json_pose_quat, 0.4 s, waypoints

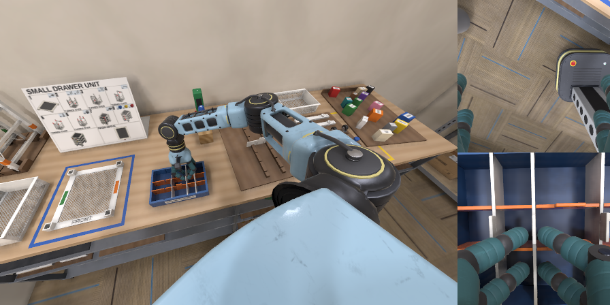R 469 -124 825, -25 14 -96, 49 87 0, 7, tips 18 -12 130, 19 11 131, -19 11 131, -19 -12 130. L 378 427 1142, 0 0 -100, 0 -100 0, 112, tips 19 66 131, 19 -66 131, -19 -66 131, -19 66 131. Base. Head -41 53. Camera 109 -48 1401, 45 -40 -80, -66 -75 0
{"right": {"position": [0.469, -0.124, 0.825], "rotation": [0.142, -0.251, -0.957, -0.037], "gripper": 0.007, "thumb": [0.018, -0.012, 0.130], "index": [0.019, 0.011, 0.131], "middle": [-0.019, 0.011, 0.131], "ring": [-0.019, -0.012, 0.130]}, "left": {"position": [0.378, 0.427, 1.142], "rotation": [0.001, 1.000, 0.000, -0.001], "gripper": 0.112, "thumb": [0.019, 0.066, 0.131], "index": [0.019, -0.066, 0.131], "middle": [-0.019, -0.066, 0.131], "ring": [-0.019, 0.066, 0.131]}, "base": [0.000, 0.000, 0.000], "head": [-0.724, 0.921]}

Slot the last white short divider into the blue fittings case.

{"right": {"position": [0.469, -0.124, 0.830], "gripper": 0.012, "thumb": [0.018, -0.014, 0.131], "index": [0.019, 0.013, 0.131], "middle": [-0.019, 0.014, 0.131], "ring": [-0.019, -0.014, 0.131]}, "left": {"rotation": [0.000, 1.000, 0.000, 0.000]}, "head": [-0.721, 0.920]}
